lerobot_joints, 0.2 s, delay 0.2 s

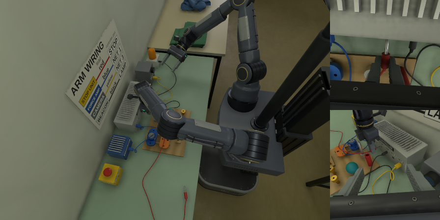R joints 50 29 28 103 46 47 59, 511 -245 204, 48 75 -45, 85 -53 0, 80. L joints -4 73 36 61 122 -72 47, 585 -3 55, 0 0 -100, -1 -100 0, 14. Torso joints 505. Base. Camera 288 509 982, 19 -49 -85, -97 -22 -8
{"right_j1.pos": 50.5, "right_j2.pos": 29.3, "right_j3.pos": 28.4, "right_j4.pos": 103.4, "right_j5.pos": 45.7, "right_j6.pos": 47.2, "right_j7.pos": 58.5, "right_grip.pos": 72, "left_j1.pos": -3.5, "left_j2.pos": 72.9, "left_j3.pos": 36.3, "left_j4.pos": 60.8, "left_j5.pos": 122.2, "left_j6.pos": -72.0, "left_j7.pos": 47.4, "left_grip.pos": 12, "t1.pos": 504.6, "forward.pos": 0.0, "left.pos": 0.0, "turn_left.pos": 0.0}

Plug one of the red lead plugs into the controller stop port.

{"right_j1.pos": 50.4, "right_j2.pos": 29.3, "right_j3.pos": 28.4, "right_j4.pos": 103.4, "right_j5.pos": 45.7, "right_j6.pos": 47.2, "right_j7.pos": 58.5, "right_grip.pos": 72, "left_j1.pos": -3.4, "left_j2.pos": 73.5, "left_j3.pos": 36.0, "left_j4.pos": 60.6, "left_j5.pos": 121.9, "left_j6.pos": -71.4, "left_j7.pos": 47.4, "left_grip.pos": 0, "t1.pos": 504.7, "forward.pos": -0.1, "left.pos": 0.0, "turn_left.pos": 0.0}
